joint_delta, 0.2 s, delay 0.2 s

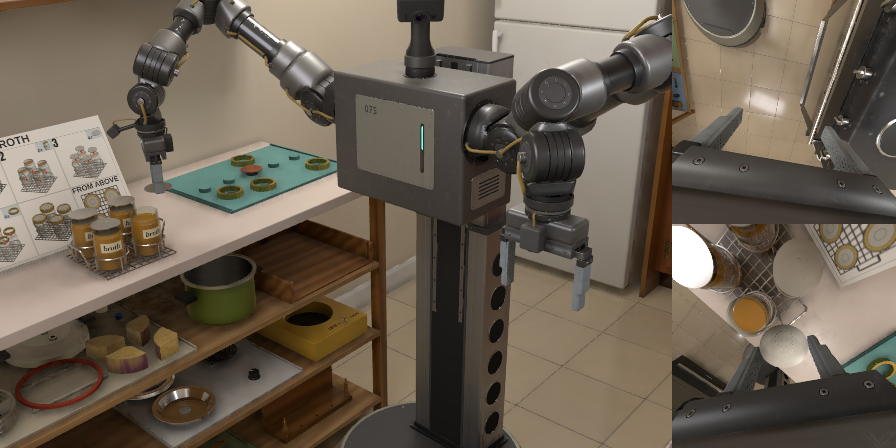R joints -19 131 0 117 -51 23 -21, 393 -513 156, 0 0 -100, -45 -89 0, 64. L joints -10 125 11 117 -72 30 128, 374 510 228, 0 0 -100, 0 100 0, 110. Torso joints 690. Base. Camera 1330 1071 801, -63 -67 -39, -71 70 -4

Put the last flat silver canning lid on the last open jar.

R456512528477514502511498 L498501501498501500499500 B500500500
